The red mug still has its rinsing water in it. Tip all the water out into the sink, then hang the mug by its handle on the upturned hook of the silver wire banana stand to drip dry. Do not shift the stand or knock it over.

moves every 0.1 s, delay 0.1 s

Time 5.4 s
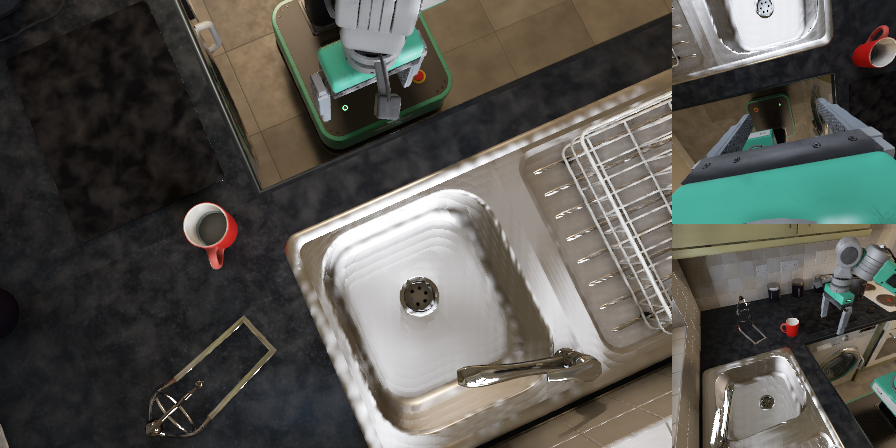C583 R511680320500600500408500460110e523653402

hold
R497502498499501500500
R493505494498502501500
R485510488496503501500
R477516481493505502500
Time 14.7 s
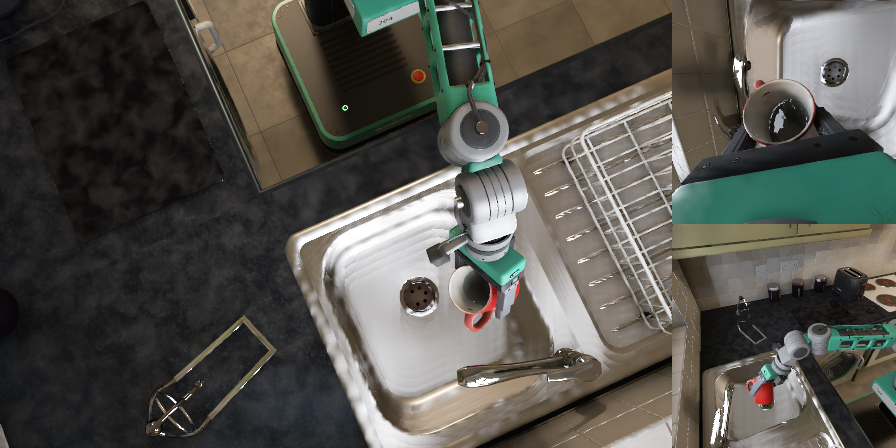C583 R563727249520584449446552565077e535671375

R502497498501504481500
R501498498501504482500
R501499498501504482500
R501500498500504481500
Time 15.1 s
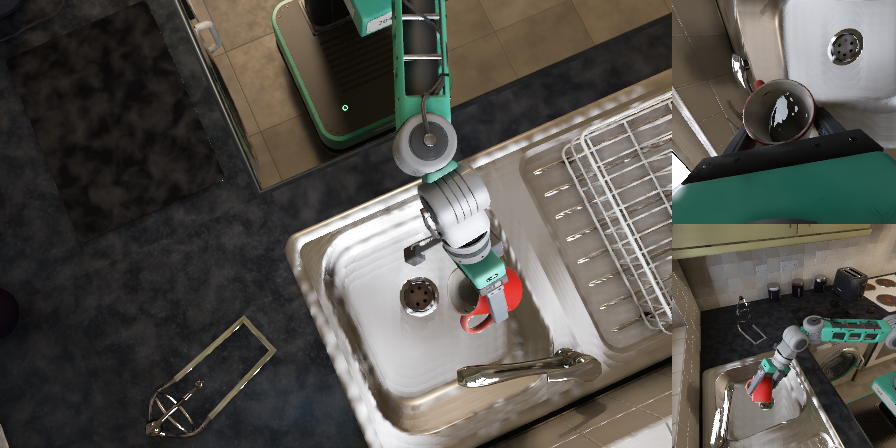C583 R564727248537577448466563569077e529673374

R500500498499505481500
R499500498499505481500
R498499498499504482500
R497499498499504482500
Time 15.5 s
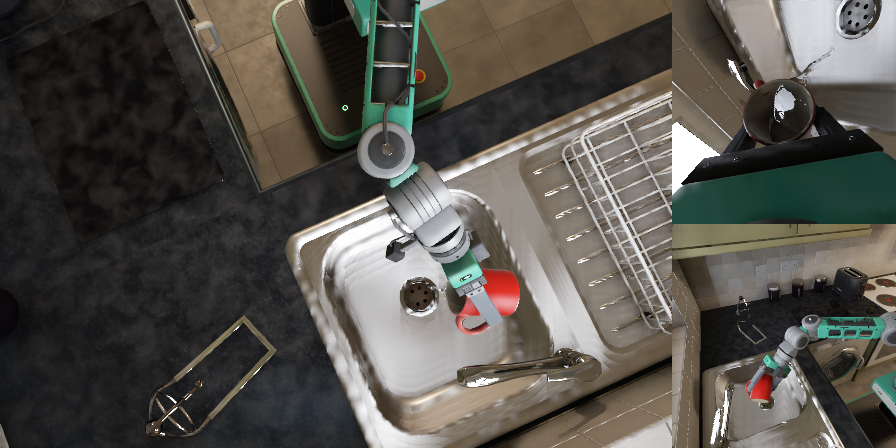C583 R564727247553564444489570570077e523674373

R497499498499505482500
R496498498498505482500
R495497498498504482500
R494497498497504482500
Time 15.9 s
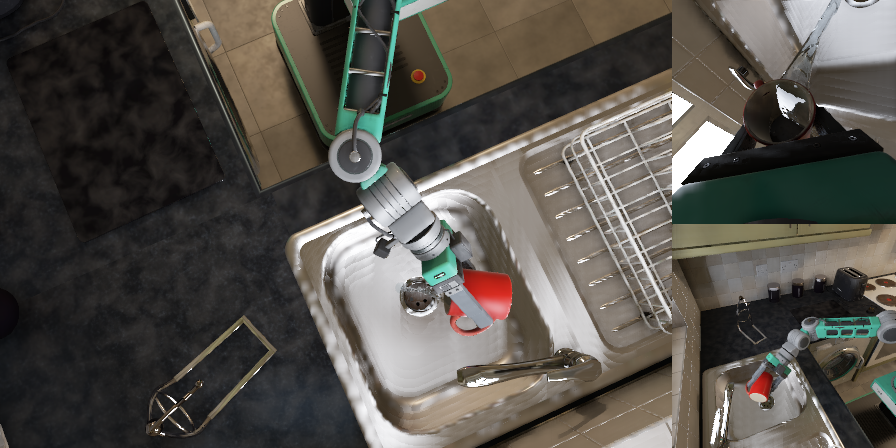C583 R563727246563548439512572569077e519675373

R494496499497505482500
R494497500497505482500
R493496499496505483500
R492498499496504484500
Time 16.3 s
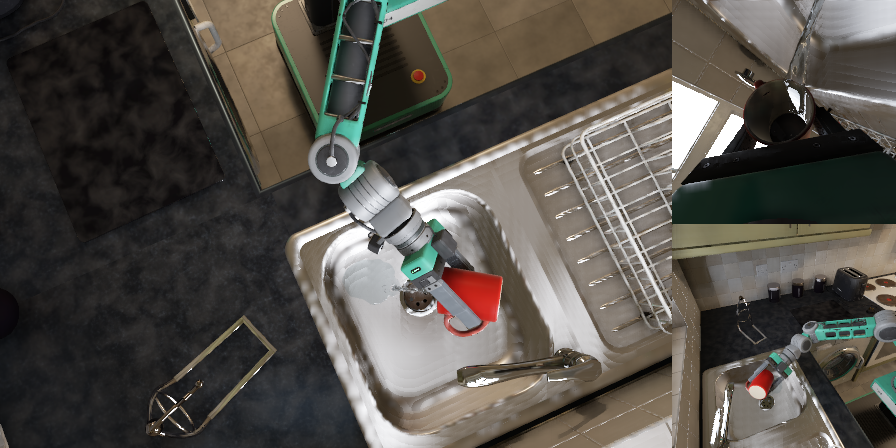C583 R560726245569528433535568564077e515677373

R493497500496504484500
R494498500497503488500
R496499500498502492500
R498499501
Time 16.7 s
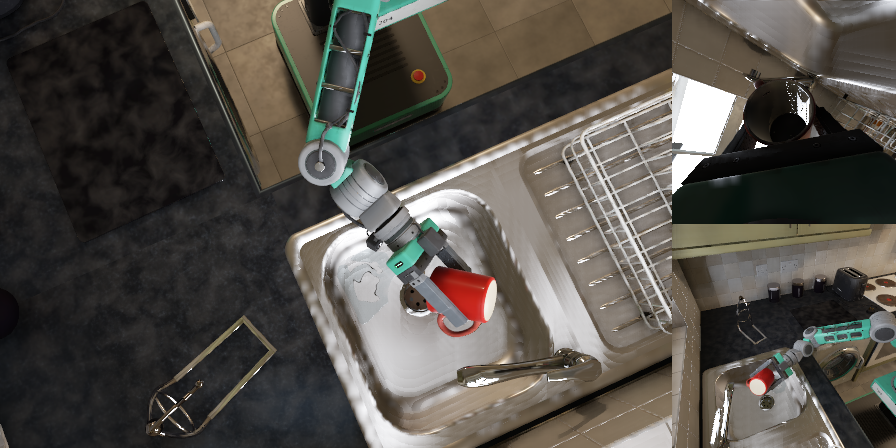C583 R557725245569510428551563558077e513680371

hold
R500499500500500500500
hold
hold
